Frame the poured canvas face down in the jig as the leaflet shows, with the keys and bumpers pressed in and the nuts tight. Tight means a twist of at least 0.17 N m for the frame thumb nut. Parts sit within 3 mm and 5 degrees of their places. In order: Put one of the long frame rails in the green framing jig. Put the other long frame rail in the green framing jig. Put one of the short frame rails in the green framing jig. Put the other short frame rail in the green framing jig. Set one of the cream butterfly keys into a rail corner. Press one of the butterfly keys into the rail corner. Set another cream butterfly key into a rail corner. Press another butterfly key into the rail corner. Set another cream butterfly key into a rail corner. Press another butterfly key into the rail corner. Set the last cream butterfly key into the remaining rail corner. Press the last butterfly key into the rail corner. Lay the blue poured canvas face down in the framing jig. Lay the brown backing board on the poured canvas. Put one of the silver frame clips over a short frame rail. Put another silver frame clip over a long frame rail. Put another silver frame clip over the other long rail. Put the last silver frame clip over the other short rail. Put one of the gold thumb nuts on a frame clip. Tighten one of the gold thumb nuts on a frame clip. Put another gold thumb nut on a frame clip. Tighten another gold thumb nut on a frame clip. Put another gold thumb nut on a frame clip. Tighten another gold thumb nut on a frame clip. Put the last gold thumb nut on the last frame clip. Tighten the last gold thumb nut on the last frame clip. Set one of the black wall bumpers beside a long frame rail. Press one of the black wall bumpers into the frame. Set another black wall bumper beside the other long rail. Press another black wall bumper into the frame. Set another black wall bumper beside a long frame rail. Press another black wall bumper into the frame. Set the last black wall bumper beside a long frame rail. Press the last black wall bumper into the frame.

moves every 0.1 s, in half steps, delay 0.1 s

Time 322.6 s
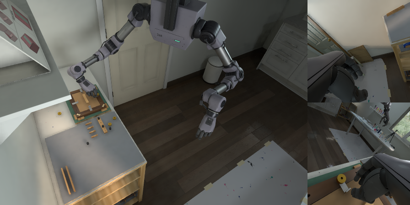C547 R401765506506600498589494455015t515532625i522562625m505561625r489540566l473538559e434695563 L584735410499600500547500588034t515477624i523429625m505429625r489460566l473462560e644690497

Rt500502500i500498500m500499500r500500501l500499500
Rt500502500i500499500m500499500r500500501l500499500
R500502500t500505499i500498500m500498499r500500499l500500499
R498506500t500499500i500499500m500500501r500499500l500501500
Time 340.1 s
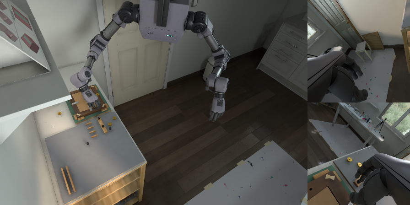C547 R414761475503600498582496443035t515522624i523572625m505572625r489540566l473538559e412695563 L607735444499600500514500599034t515477624i523429625m505429625r489460566l473462560e635690547

R571500429502446500500
R569504427502448502500
R559518432500452502500
R553532442500458500500
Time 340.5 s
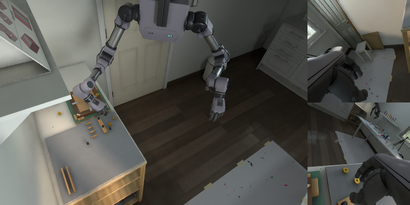C547 R428762460504600499598496478035t515522624i523572625m505572625r489540566l473538559e429704537 L608735444499600500514500599034t515477624i523429625m505429625r489460566l473462560e635690547

R540534458502470500500
R525528473500480502500
R511516489
R504506498
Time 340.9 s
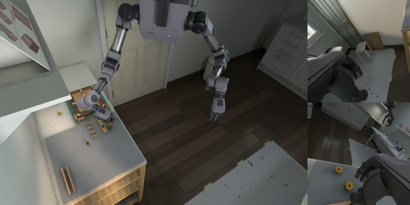C547 R437768450504600500600496503035t515522624i523572625m505572625r489540566l473538559e441701517 L608735444499600500514501599034t515477624i523429625m505429625r489460566l473462560e635690547

R500500500500500500500
hold
hold
R504508504
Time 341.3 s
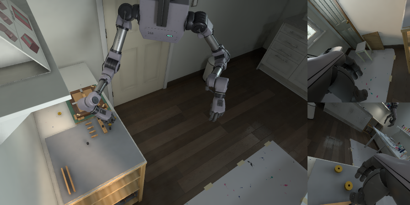C547 R438769450504600500600496504035t515522624i523572625m505572625r489540566l473538559e441701516 L608735444499600500514500599034t515477624i523429625m505429625r489460566l473462560e635690547

R507518507
R511528509
R511536509
R507536505
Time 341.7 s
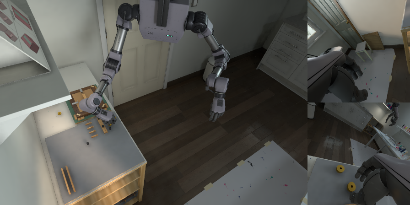C547 R440773451504600500600496504035t515522624i523572625m505572625r489540566l473538559e442701517 L608735444499600500514500599034t515477624i523429625m505429625r489460566l473462560e635690547

R504528502500500502500
R502518500
R502510500
R498504500
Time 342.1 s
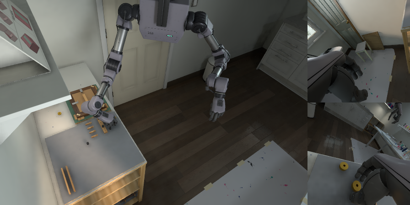C547 R440779452503600501600497504035t515522624i523572625m505572625r489540566l473538559e444701515 L608735444499600500514500599034t515477624i523429625m505429625r489460566l473462560e635690547

hold
R500502500t500501500i500499500m500498500
Rt499504500i500495500m500495500
Rm500495500
Rt499504500i500495500m500495500
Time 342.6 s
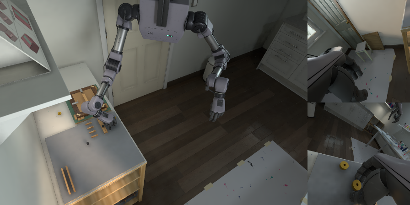C547 R440779452503600500600497504030t515524624i522569625m505569625r489540566l473538559e444701514 L607735444499600500514500599034t515477624i523429625m505429625r489460566l473462560e635690547

Rt500504500i500495500m500495500
Ri500495500m500495500
Rt500504500i500495500m500495500
Rt500504500i500495500m500495500
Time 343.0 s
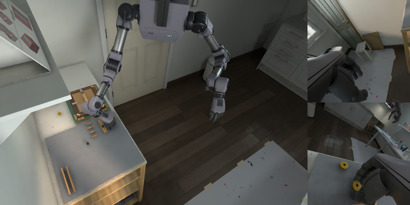C547 R440779451503600500600497504021t515527624i522563625m505562625r489540566l473538559e444701514 L607735444499600500514500599034t515477624i523429625m505429625r489460566l473462560e635690547

Rt500501500i500500499m500495500
Rt500502499i500498499m500499499
Rt500507498i500496499m500498498r500500499l500500499
R502500502t501512497i499494499m500497498r500500497l500500497
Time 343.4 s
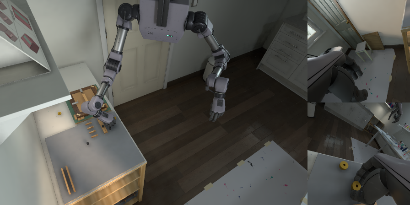C547 R440779451503600500600497504019t515526624i522562625m505560625r489540566l473538559e444701514 L608735444499600500514500599034t515477624i523429625m505429625r489460566l473462560e635690547

R502492502t501514497i499494498m500495498
R500476502r500500497l500500498
R498460502t501511497i499493498r500500497l500500498
R498446502l500500498
